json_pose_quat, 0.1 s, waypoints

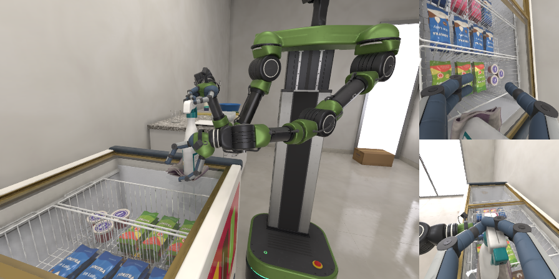R 466 -444 1118, 93 -17 -33, -14 -98 11, 3, tips 0 -11 144, 12 -4 139, -12 22 148. L 594 -454 910, 32 -65 -69, -15 -75 64, 55, tips 0 36 146, 12 -35 146, -12 -36 146. Camera 1123 -187 1163, -93 -27 -25, -29 96 1
{"right": {"position": [0.466, -0.444, 1.118], "rotation": [0.085, 0.816, -0.026, 0.571], "gripper": 0.003, "thumb": [0.000, -0.011, 0.144], "index": [0.012, -0.004, 0.139], "middle": [-0.012, 0.022, 0.148]}, "left": {"position": [0.594, -0.454, 0.910], "rotation": [0.352, 0.919, -0.013, 0.178], "gripper": 0.055, "thumb": [0.000, 0.036, 0.146], "index": [0.012, -0.035, 0.146], "middle": [-0.012, -0.036, 0.146]}}

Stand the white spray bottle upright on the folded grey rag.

{"right": {"position": [0.468, -0.443, 1.118], "rotation": [0.077, 0.816, -0.033, 0.571], "gripper": 0.000, "thumb": [0.000, -0.012, 0.144], "index": [0.012, -0.005, 0.139], "middle": [-0.012, 0.021, 0.148]}, "left": {"position": [0.595, -0.455, 0.909], "gripper": 0.056, "thumb": [0.000, 0.037, 0.146], "index": [0.012, -0.036, 0.146], "middle": [-0.012, -0.037, 0.146]}}
